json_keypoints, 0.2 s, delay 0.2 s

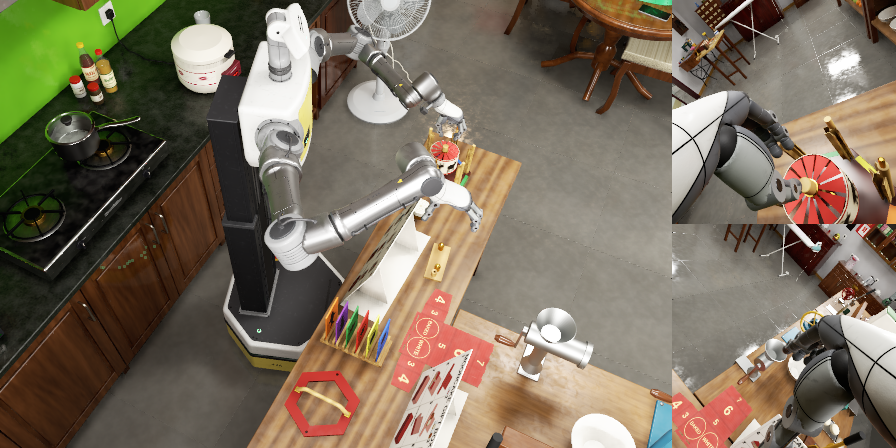R 558 -399 643, 0 0 -100, 100 0 0, 104, tips 9 -10 133, 25 112 135, 7 113 135, -11 113 131. L 603 308 240, 2 -3 -100, -100 5 -2, 34, tips 14 -25 134, 25 -76 135, 6 -76 135, -11 -43 71. Base. Camera 388 -1394 1898, -7 60 -80, 99 13 1
{"right": {"points": [558.8, -399.1, 763.1, 496.6, -399.3, 643.3, 620.3, -399.3, 642.9], "thumb": [8.8, -9.9, 133.1], "index": [24.9, 112.3, 134.9], "middle": [6.5, 112.5, 135.3], "ring": [-11.4, 113.1, 131.3]}, "left": {"points": [600.0, 311.8, 360.4, 575.4, 309.3, 239.9, 629.6, 306.9, 241.1], "thumb": [14.4, -25.2, 133.8], "index": [25.2, -75.8, 135.5], "middle": [6.4, -75.6, 135.1], "ring": [-10.7, -43.4, 71.2]}, "base": [0.0, 0.0, 0.000]}

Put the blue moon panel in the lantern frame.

{"right": {"points": [559.4, -400.0, 762.5, 497.2, -400.2, 642.7, 620.9, -400.2, 642.3]}, "left": {"points": [613.0, 255.6, 433.2, 587.3, 249.8, 313.1, 640.9, 256.2, 313.4], "thumb": [13.9, -25.4, 133.8], "ring": [-10.7, -43.4, 71.3]}}
